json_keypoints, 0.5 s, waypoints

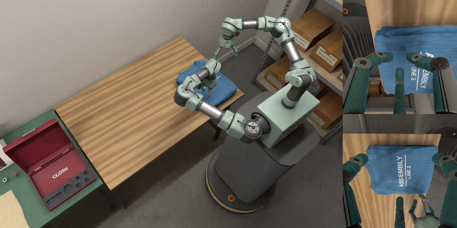R 558 -110 1080, 0 -5 -100, -88 48 -3, 125, tips 0 -70 147, 61 35 147, -61 35 147. L 456 96 961, 0 1 -100, 85 52 0, 30, tips 0 23 146, 20 -11 147, -20 -11 147. Base. Camera -206 917 2445, 39 -32 -87, -60 -80 2
{"right": {"points": [557.7, -103.8, 1200.2, 622.1, -144.9, 1082.6, 494.6, -75.8, 1078.2], "thumb": [0.0, -70.3, 146.9], "index": [61.3, 35.2, 146.5], "middle": [-61.2, 35.2, 146.7]}, "left": {"points": [455.8, 95.4, 1080.6, 476.9, 109.0, 960.6, 434.5, 83.2, 960.5], "thumb": [0.0, 22.8, 146.4], "index": [19.8, -11.1, 146.6], "middle": [-19.8, -11.4, 146.6]}, "base": [0.0, 0.0, 0.000]}

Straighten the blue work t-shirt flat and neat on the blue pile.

{"right": {"points": [557.8, -103.9, 1200.1, 621.9, -144.8, 1082.5, 494.9, -76.0, 1078.1], "thumb": [0.0, -69.7, 146.8], "index": [61.0, 35.1, 146.6], "middle": [-60.9, 35.0, 146.8]}, "left": {"points": [445.4, 99.0, 1019.8, 467.2, 112.0, 899.9, 424.7, 86.1, 899.7], "thumb": [0.0, 22.9, 146.4], "index": [20.2, -11.2, 146.7], "middle": [-20.4, -11.4, 146.9]}}
